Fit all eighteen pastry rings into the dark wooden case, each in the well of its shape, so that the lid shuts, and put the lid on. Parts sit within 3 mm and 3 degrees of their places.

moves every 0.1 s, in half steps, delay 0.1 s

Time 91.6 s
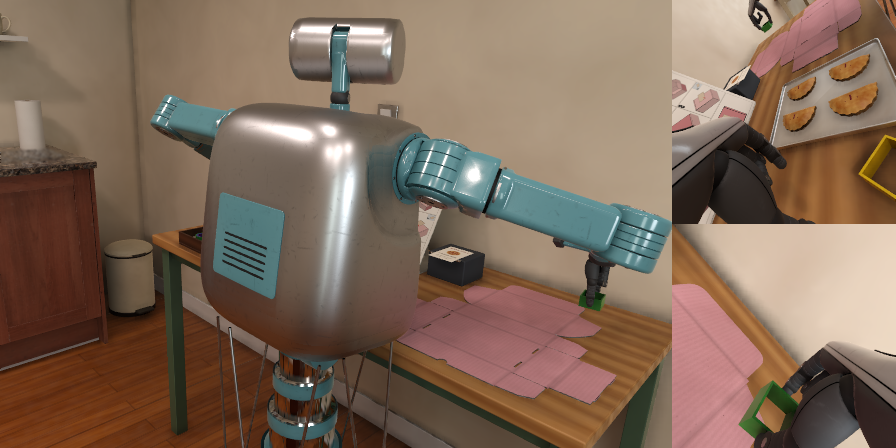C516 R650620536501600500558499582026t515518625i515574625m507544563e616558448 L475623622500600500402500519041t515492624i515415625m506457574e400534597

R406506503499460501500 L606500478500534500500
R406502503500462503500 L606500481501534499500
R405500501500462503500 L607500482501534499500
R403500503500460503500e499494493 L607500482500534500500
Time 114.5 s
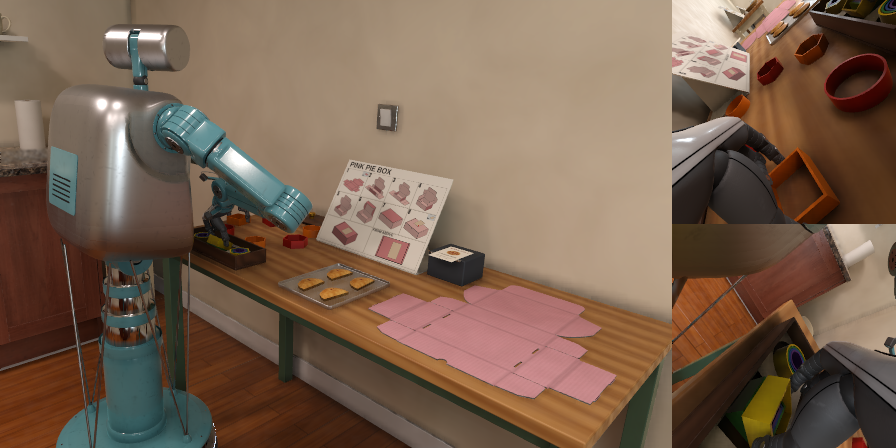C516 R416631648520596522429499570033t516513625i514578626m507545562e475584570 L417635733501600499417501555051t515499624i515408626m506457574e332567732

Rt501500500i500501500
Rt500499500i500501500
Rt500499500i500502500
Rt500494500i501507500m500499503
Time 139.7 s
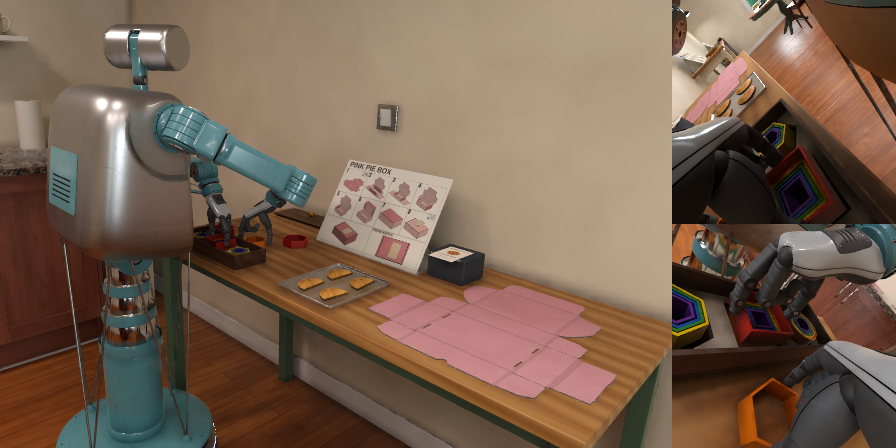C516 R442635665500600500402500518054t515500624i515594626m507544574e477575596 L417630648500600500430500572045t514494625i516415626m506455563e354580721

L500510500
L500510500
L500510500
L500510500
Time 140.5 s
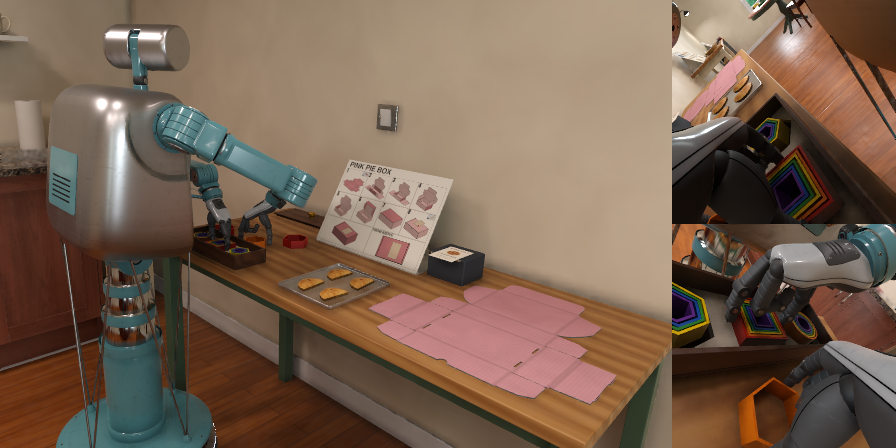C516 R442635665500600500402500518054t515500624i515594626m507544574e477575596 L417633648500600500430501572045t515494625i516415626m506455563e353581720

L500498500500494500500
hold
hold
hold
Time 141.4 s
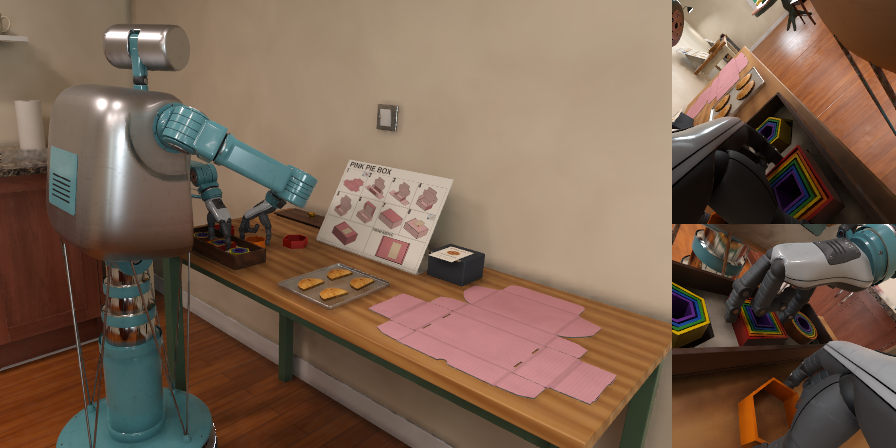C516 R442635665500600500402500518042t515508624i515586626m507544574e477575596 L417633648500600500428500570047t516496625i515413625m506455563e352581720

Rt501503500i501496500 Lt500502500i500498500
Rt501509500i501491500m500500497 Lt500503500i500497500
Rt501513499i501488499 Lt500502500i501496500m500501504
Rt500513499m500500497 L500496500i500497500m500500506
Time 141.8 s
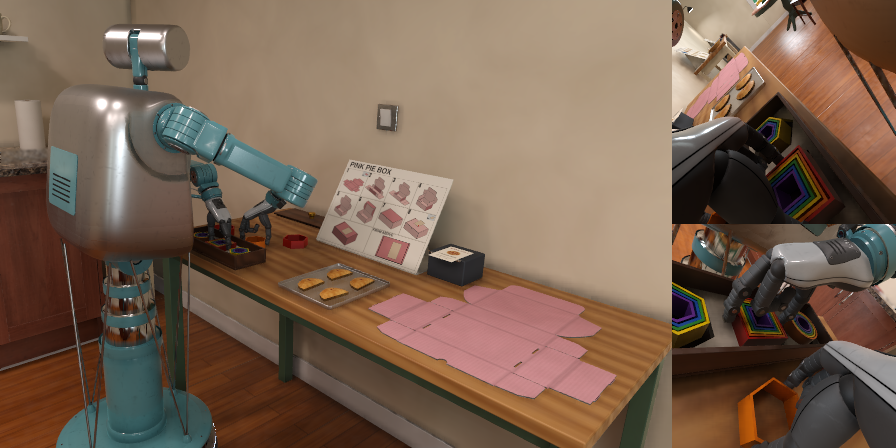C516 R442635665500600500402500518040t515509624i515584626m507544572e477575596 L417633648500600500428500570051t516498625i515409625m506455564e353581720

Rt500514499i501487499m500500497 L500480500t499500500m500500506e507486507
R500494500i501486499m500500497 L498462504m500500506
R501476501500498500500m500500497 L492450518500502500500m500501505
R501456499500494500500m500500497 L484452536500506500500m500501504
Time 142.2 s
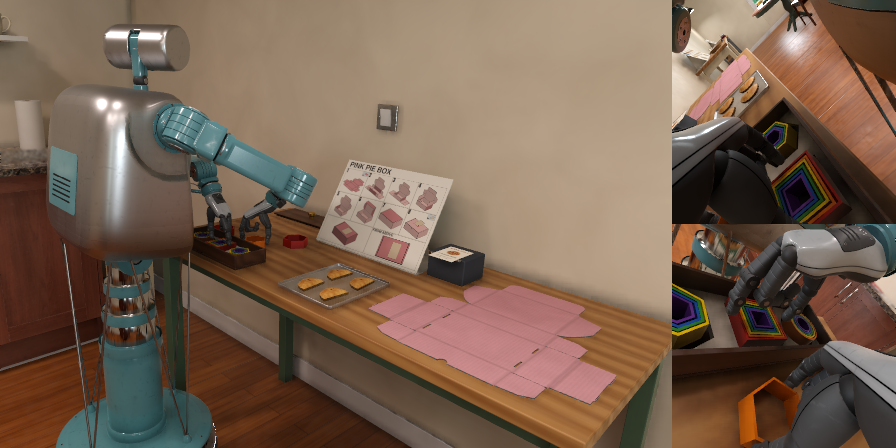C516 R442633665500600501402500518040t515509624i516584625m507544568e478574596 L416626650501600500429501570052t515498625i515408625m506456572e353577722

R499438493500490500500 L472470562500514500500
R494434476500488500500m500500497e519468488 L464486583500518500500
R488454444500486500500e523474463 L459496595500520500500
R482480417499484501500 L460498597500520500500
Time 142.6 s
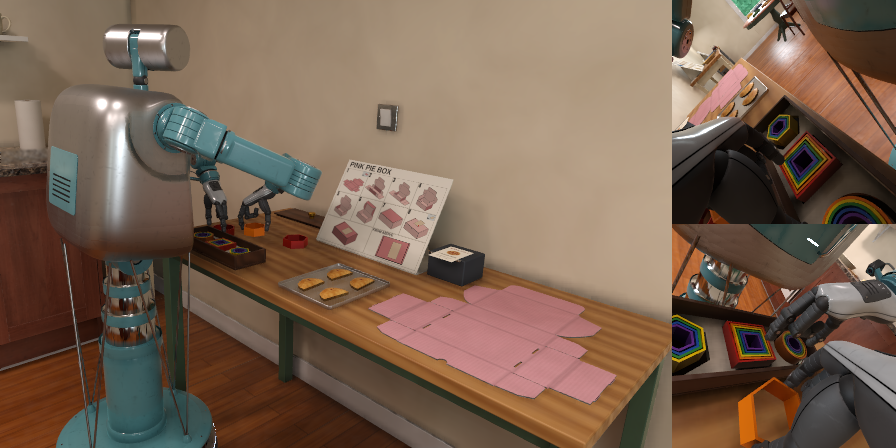C516 R440621660501600501400501509040t515509624i516584625m507544565e482568593 L409622666501600500437501578051t515498625i515408625m506456574e340567731

R480494405499484501500m500501498 L467498599501520501500
R483498408499486501500 L478500599501520501500
R484500418499488501500 L499506595500520503500
R486502430499490501500 L518510586499518501500
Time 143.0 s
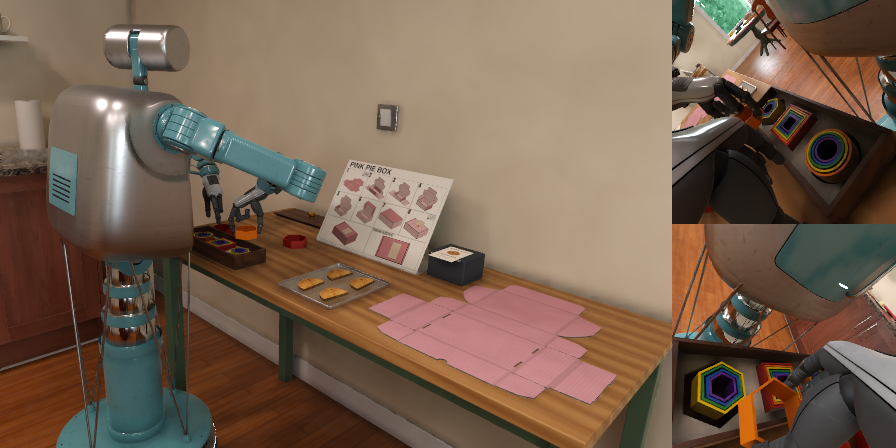C516 R437620643501600501400501500040t515509624i516584625m507545563e484568582 L405622684501600500447501585051t515498625i515408625m506456574e331562734

R488506441499492501500 L529518565500516500500
R491510454 L529526544503512500500
R495518470 L517532522503508500500
R497520484 L507530507
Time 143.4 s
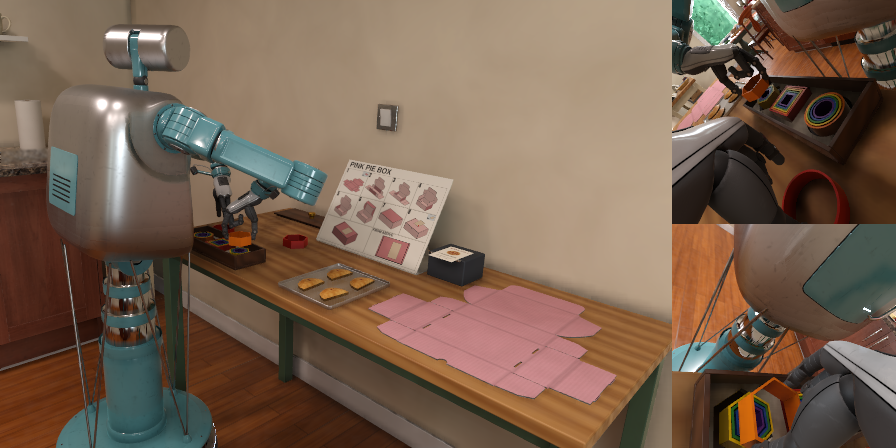C516 R435623631500600501400500496040t515509624i516584625m507545563e484568570 L410627696500600500457500590051t515498625i515408625m506456574e335563733

R498512494 L501518501500502500500
L500506500
hold
hold
Lt500502500i500498500
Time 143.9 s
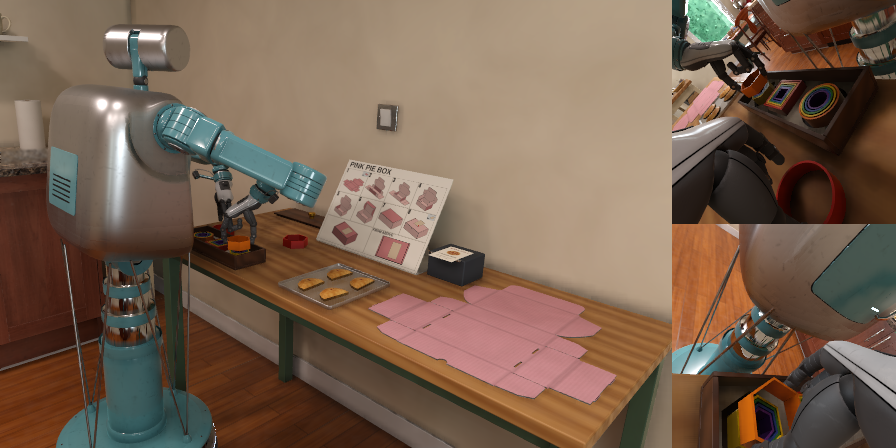C516 R434624630500600500400500496040t515509624i516584625m507545563e483568570 L410629697500600500458501591051t515498625i515408625m506456574e335565733

R501502501 L499502501t500507500i500493500
R503504500501500499500 L499504501
R503506500 L499506501
R500508500 L497510500
R500510500 L497512500
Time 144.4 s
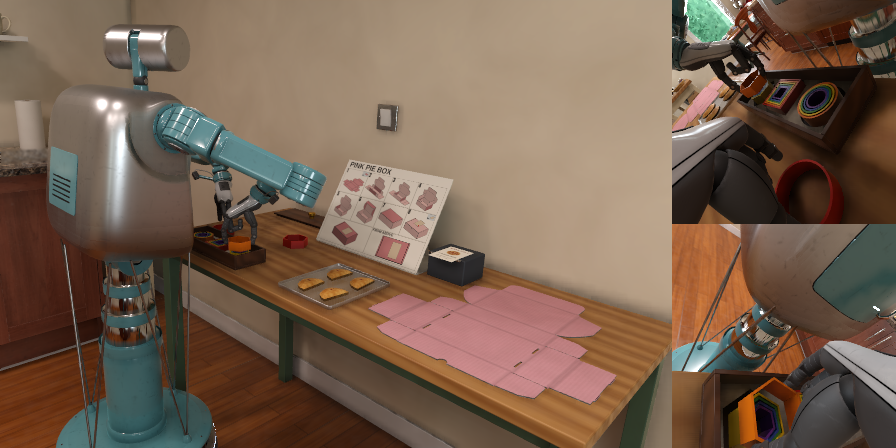C516 R435625630501600501400501496040t515509624i516584625m507545563e483569570 L410630697500600500458500591062t515505625i515400625m506456574e335565732

R500510500 L500510500
R500510500 L500510500
R500510500 L500510500
R500510500500498500500 L500510500
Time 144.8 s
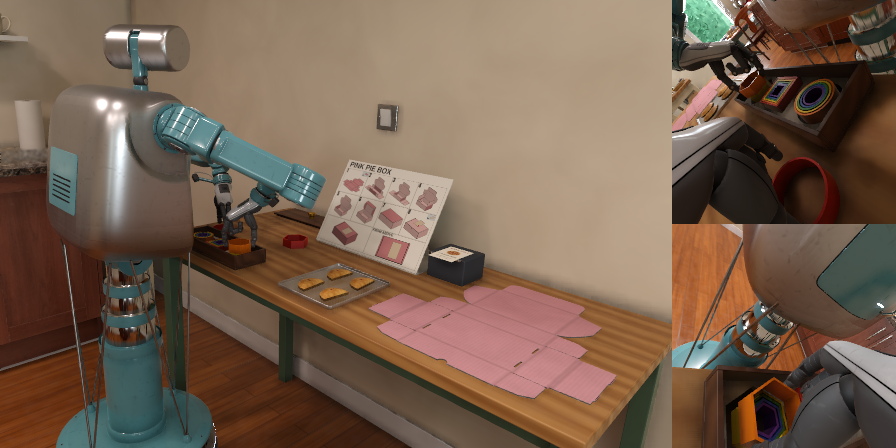C516 R435627630500600501400501496040t515509624i516584625m507545563e483570570 L410633697500600500458500591062t515505625i515400625m506456574e335566732

R500512500 L501510499
R500512500 L500510500
R501510501 L500510500
R501508501500498500500 L500508500
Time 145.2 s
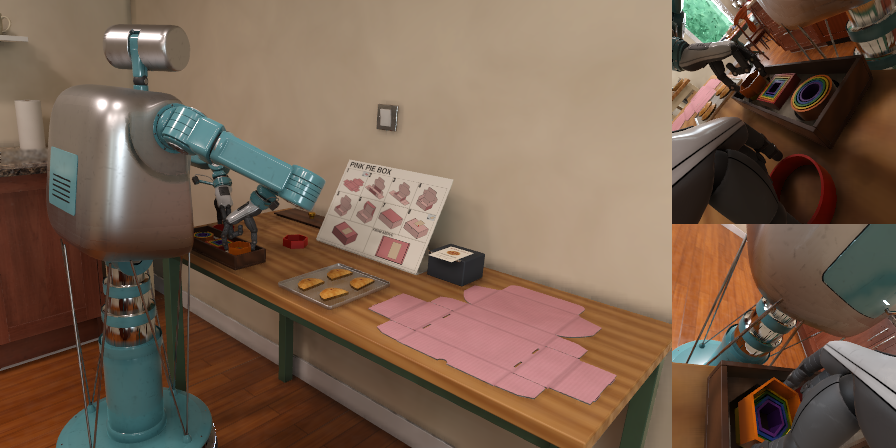C516 R435629630500600501400500495040t515509624i516584625m507545563e483570570 L410634697500600500458500591062t515505625i515400625m506456574e335567732

R500510500 Le501494501
R501510499
R500510500
R500510500
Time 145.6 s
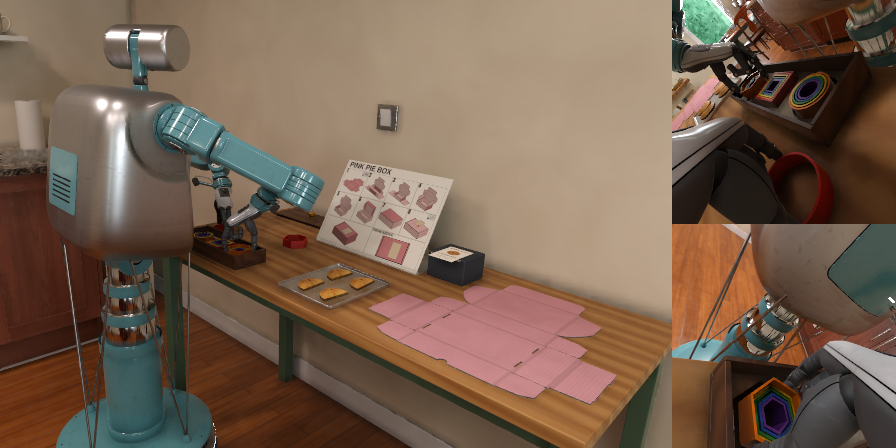C516 R435631631500600501400500494040t515509624i516584625m507545563e482571570 L410635697500600500458500591062t515505625i515400625m506456574e336567732

R497510500
hold
R500502500
hold
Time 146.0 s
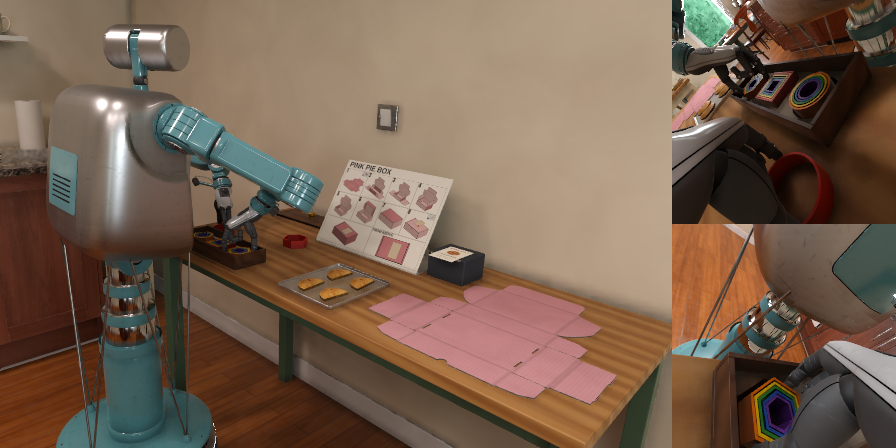C516 R435633630500600501400500494040t515509624i516584625m507545563e482572570 L410635697500600500458500591062t515505625i515400625m506456574e336567732

hold
Rt501512499i500488499 Li500501500
Rt500505500i500495500 Lt500495500i500507500
Rt500499500i501500500 Lt500489500i500512500
Rt500499500i501501500 Li500511500
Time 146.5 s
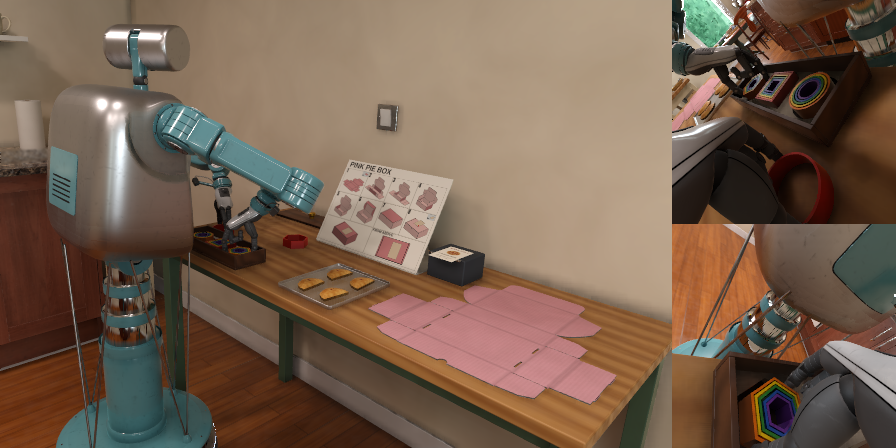C516 R435633630500600501400500494042t515508624i515585625m507545563e482572570 L410635697500600500458500591052t515500625i515408626m506456574e336567732

Rt500499500i500502500 Lt500491500i500510500
Rt500498500i500502500 Lt500501500i500501500
Rt500497500i500503500 Lt501495500i501506500m500500498
Rm500500501 Lt500489500i501511500m500500497
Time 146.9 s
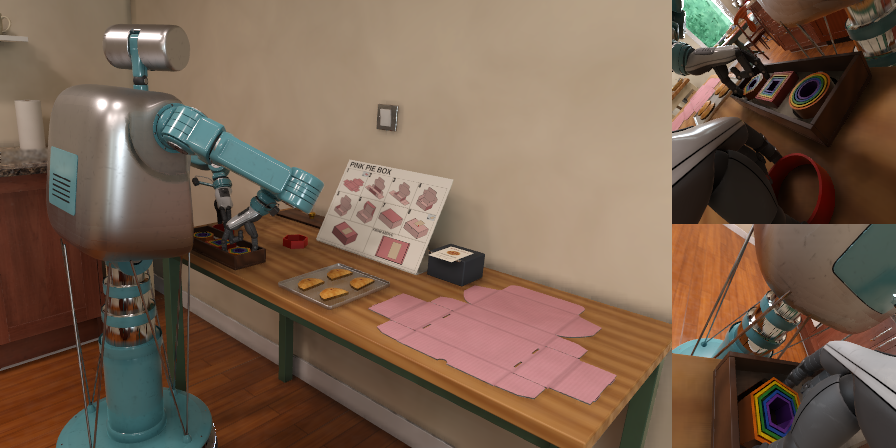C516 R435633630500600501400500494046t515506624i516588625m507545563e482572570 L410635697500600500458500591049t515498625i515412625m506456574e336567732

Rm500499505 Lt500487500i501512500m500500497
R500488500i499501500m500498507 L500484500500502500500t500485500i501514500m500500497
R499468501i499500500m500498508e508482501 L499462499500506500500m500500497
R506452510500504500500m500500506e511474504 L496440490500510500500t501486500m500500497
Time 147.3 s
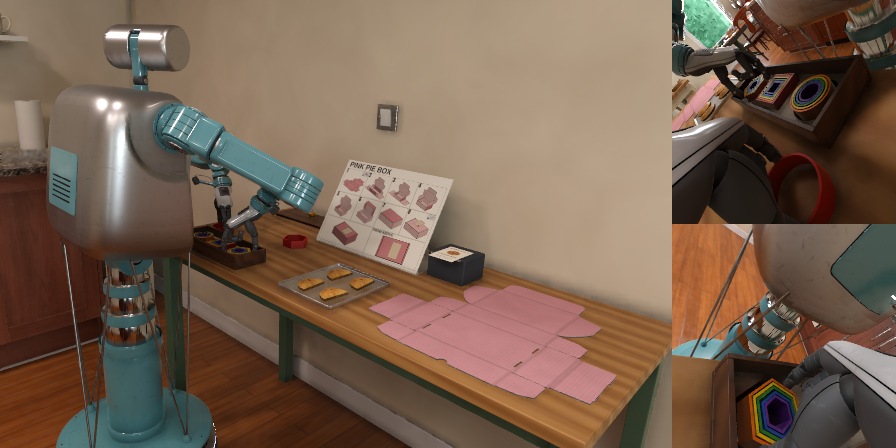C516 R435631631500600501400500494047t515505624i515590625m507543569e482572570 L410633697500600500459500591047t515496625i515412625m506456570e336566732

R521448524500508500500 L493428477500516500500m500500497
R543464545500514500500m500501502 L483444448500520500500
R563486568500520500500 L472474418500522500500m500500497
R572500581500524500500 L469496405499520501500
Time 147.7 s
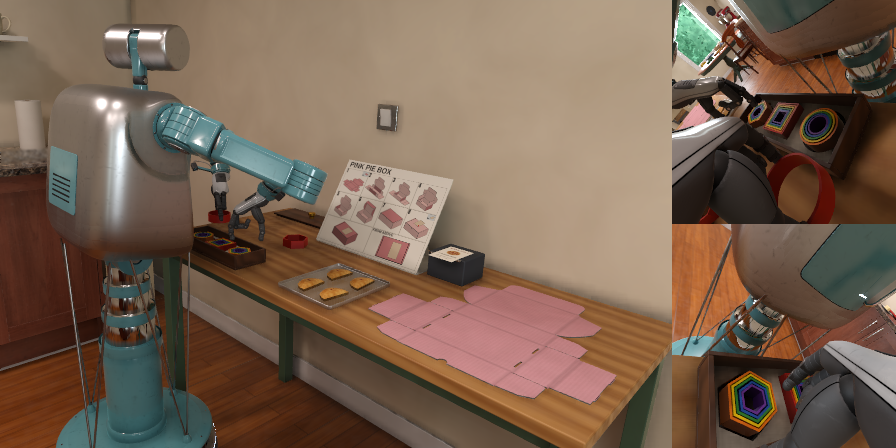C516 R443623640501600501400500504047t515505624i515589625m507544574e484567574 L406621686501600500472500596047t515496625i515413625m506456566e336561733

R574502584500524500500 L471500410499518501500m500500497e521506497
R574502584500524500500 L475502423500514500500
R576502582500526500500e497494556 L480504438500510500500
R573502579501526499500e495492558 L484512455m500499499
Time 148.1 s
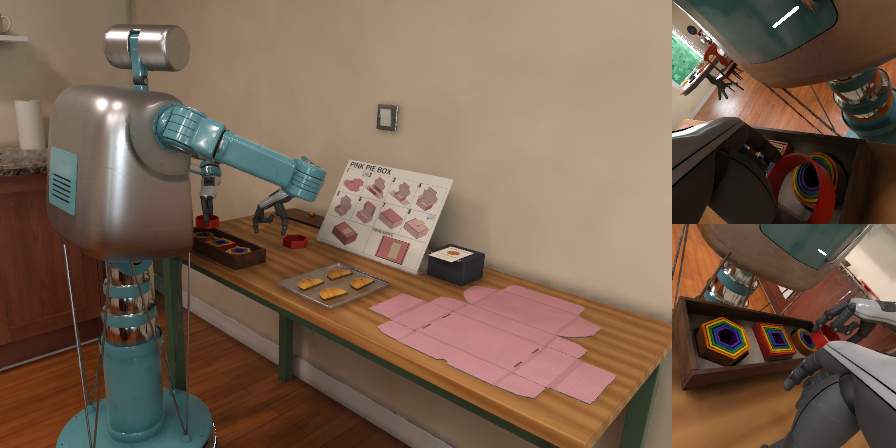C516 R459623657499600500402499522047t515505624i515589625m507544574e483567586 L401621670500600500482500598047t515496625i515413625m506456563e341563733

R572502578500524497500e489492560 L492520473
R561506569500522497500e486496560 L497516487
R550512557501518499500 L499508496
R533522537501514499500
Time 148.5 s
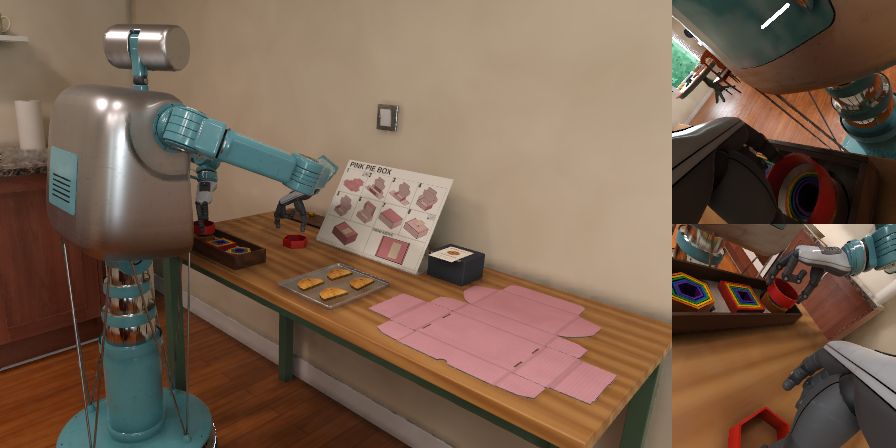C516 R471624670500600500406500535047t515505624i515589625m507544574e482566595 L399624666500600500482500598047t515496625i515413625m506455563e342565732

R515530516
R504526504500504497500
R501514499
hold
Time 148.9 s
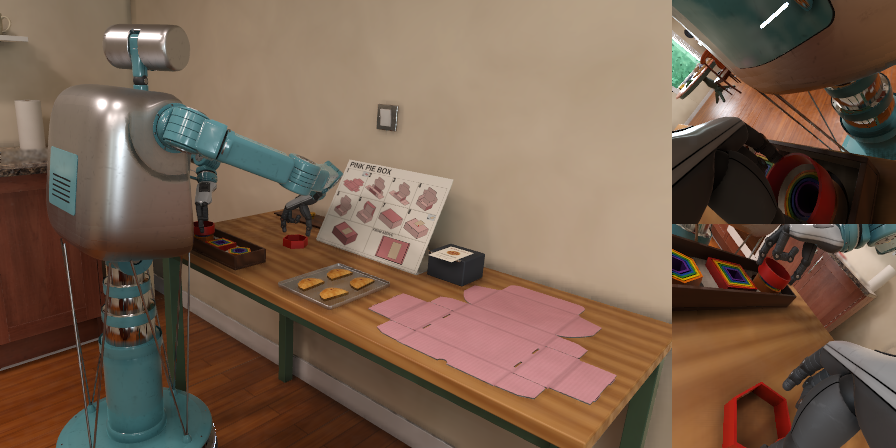C516 R474629673500600500408500540047t515505624i515589625m507544574e479568600 L399624666500600500482500598047t515496625i515413625m506455563e342565732

hold
R500500500
Rt500496500i500504500
R499502501t500491500i500508500 L500502503499502499500
R499506501 L500506503
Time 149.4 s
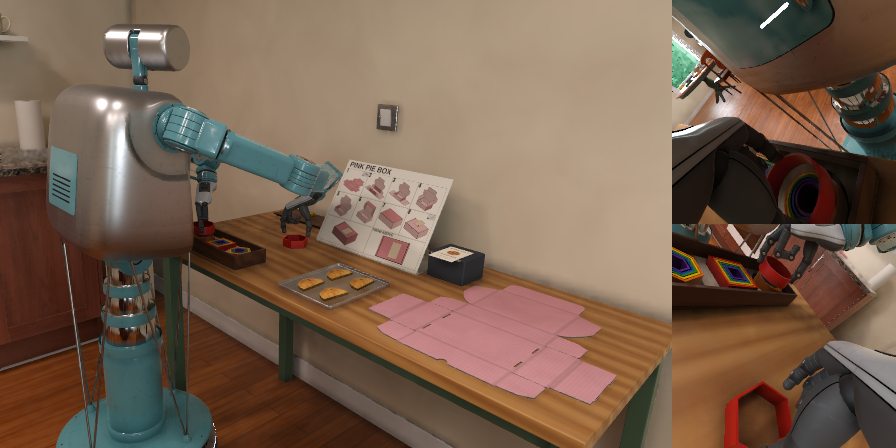C516 R474629673501600500408501540051t515502624i515592625m507544574e479568600 L399624666500600500483500598047t515496625i515413625m506455563e341565732

R499510501 L500508503
R500510500t500499500 L500510500
R500510500 L500510500
R500510500 L500510500
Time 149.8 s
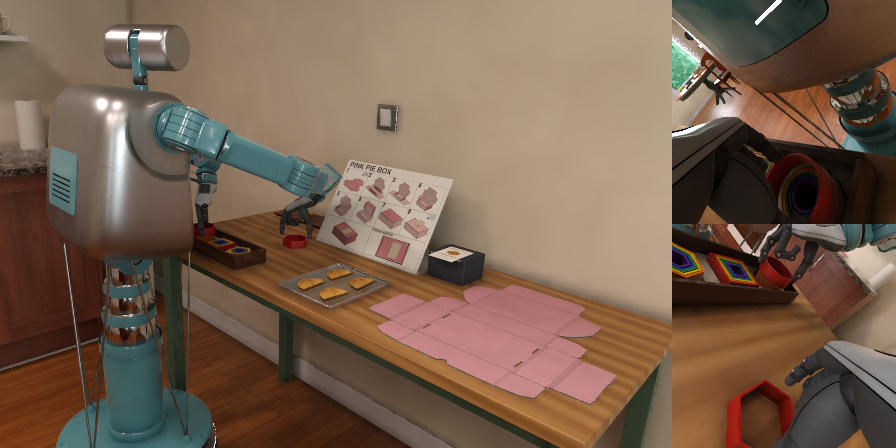C516 R474631673501600500408500540060t515496624i515597625m507544574e479569601 L399626666501600499483501599047t515496625i515413625m506455563e341566731

R500510500 L500510500
R500512500 L500512500
R499512499 L501512499
R499510499 L500510497t502486500
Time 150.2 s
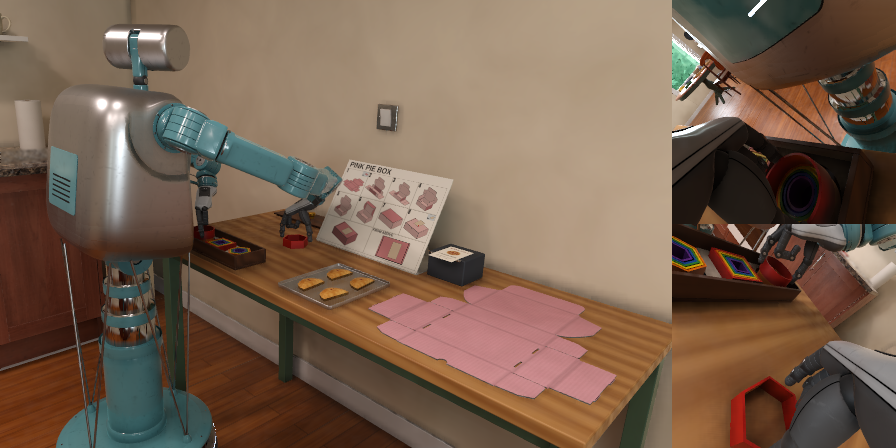C516 R474634673501600500408501540060t515496624i515597625m507544574e478570601 L399629666501600499483501599047t515496625i515413625m506455563e341567731

R500510500 L500510497
R500510500 L499510499
L500512500
L500512500
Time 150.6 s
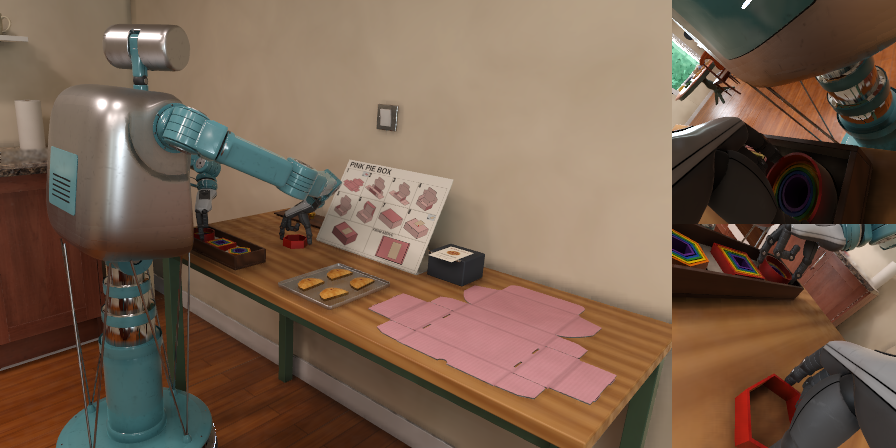C516 R473635673501600500408500540060t515496624i515597625m507544574e478571601 L399631666501600499483501599047t516496625i515413625m506455563e341568730

R500500500 L500512500
L500510500
hold
hold
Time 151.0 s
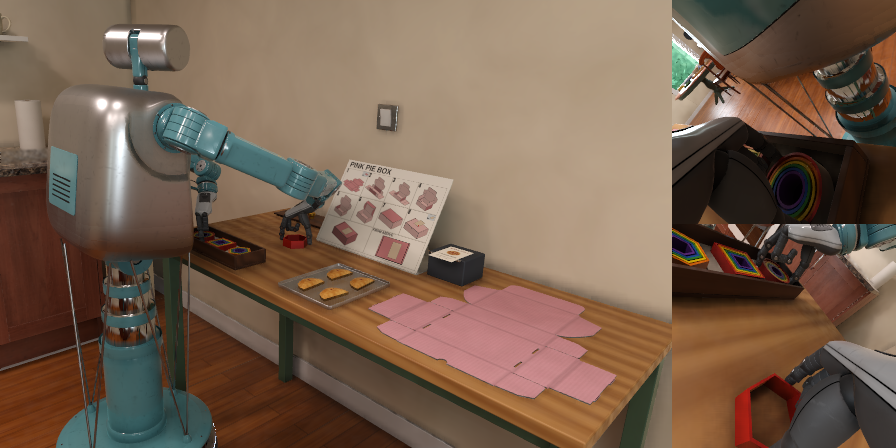C516 R473635673501600500408501540060t515496624i515597625m507544574e478571601 L399633666501600499483501599047t516496625i515413625m506455563e341570730

hold
hold
L500500503500498497500
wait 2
L501498499
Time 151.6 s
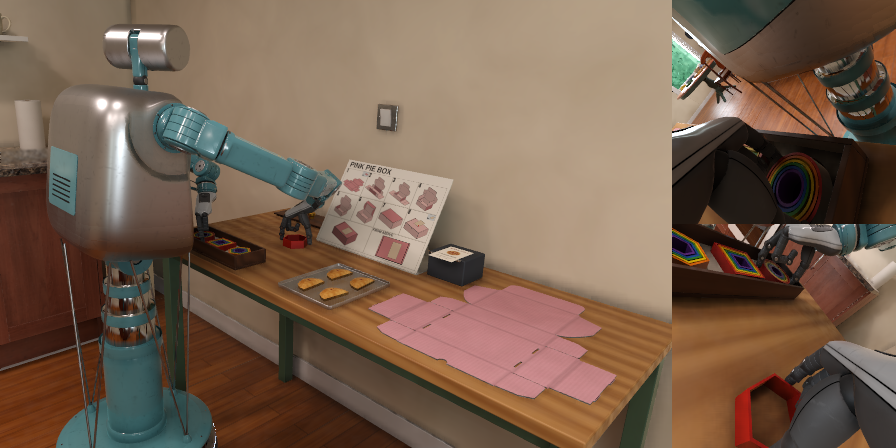C516 R473635673501600500408501540060t515496624i515597625m507544574e478571601 L399633666502600499482501598047t516496625i515413625m506455563e340570730

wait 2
Rt500501500i500498500 Lt500487500i501513500
Rt500507500i500493500 Lt500494500i500506500
Rt500512500i500488500 Lt500501500i500499500
Rt500511500i500488500 Lt500501500
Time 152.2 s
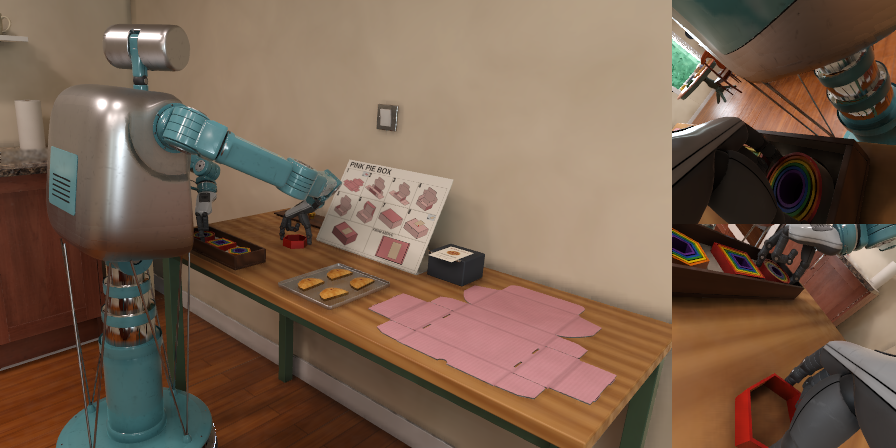C516 R473635673501600500408501540056t515498625i515594625m507544574e478571601 L400633666502600499482501598048t516497625i515412625m506455563e340570730

Rt500511500i500490500 Lt500501500i500498500
Rt500503500i500496500 Lt500502500i500498500
Rt500508500i501491500m500500498 Lt500504500i500496500
Rt500513500i501486500m500500497 Lm500500501
